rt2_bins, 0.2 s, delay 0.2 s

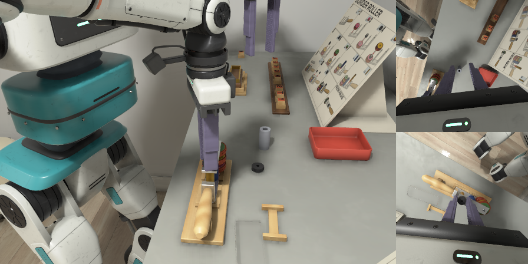R 412 -43 913, 0 0 -100, -65 76 0, 26. L 399 239 1039, 0 0 -100, 60 80 0, 42. Base. Camera 665 -502 1272, -44 74 -50, 87 49 -4

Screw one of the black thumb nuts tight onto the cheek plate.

0 128 127 128 128 127 36 212 128 128 128 128 128 128 171 128 128 128
